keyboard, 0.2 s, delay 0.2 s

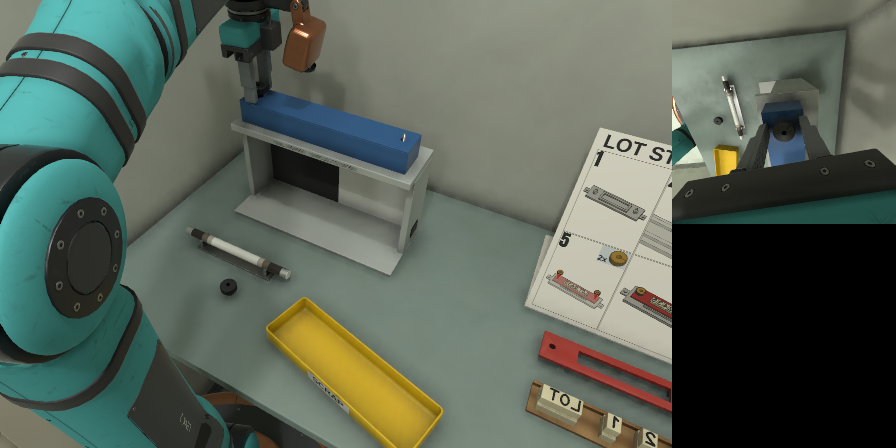R -126 381 726, 1 100 0, 36 -1 93, 42. Camera 627, 1 69 72, 100 -2 0

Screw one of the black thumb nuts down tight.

> e1 x42
